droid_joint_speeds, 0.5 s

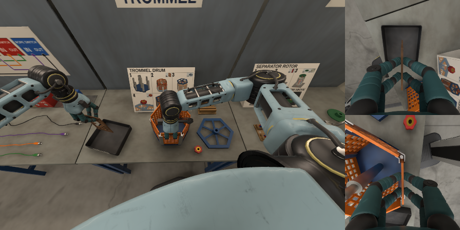R joints 75 41 -93 123 74 -85 -78, 347 -94 178, -2 0 -100, -95 31 2, 0, tips 19 -7 130, 19 7 130, -19 7 130, -19 -7 131. L joints 83 48 -87 90 -94 88 8, 520 240 241, 0 0 -100, 83 -56 0, 0, tips 19 6 131, 19 -8 130, -19 -8 130, -19 6 130. Torso joints 827. Base. Camera 122 -23 695, 52 -18 -83, -33 -94 0

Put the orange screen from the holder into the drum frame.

[-0.01, -0.01, -0.01, -0.01, -0.02, 0.01, 0.00, 1.00, 0.000, 0.000, 0.000, 0.000, 0.000, 0.000, 0.000, 0.000, 0.000, 0.000, 0.000, 0.000, 0.00, 0.00, 0.00, 0.00, 0.00, 0.00, 0.00, 1.00, 0.000, 0.000, 0.000, 0.000, 0.000, 0.000, 0.000, 0.000, 0.000, 0.000, 0.000, 0.000, 0.000, 0.000, 0.000, 0.000]
